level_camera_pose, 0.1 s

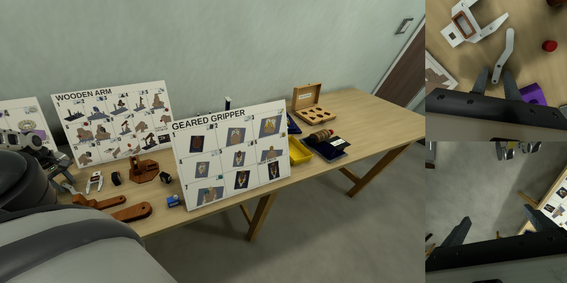R 392 74 -35, 0 100 0, -82 0 57, 110. L -544 526 349, 0 100 0, -39 0 -92, 31. Base. Head 34 42. Camera 541, 0 66 75, 100 0 0
R598519241500600500418500557110 L364631337500600500461500408031 B500500500 E500500

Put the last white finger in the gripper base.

L364632337500600500461500408000 E500499
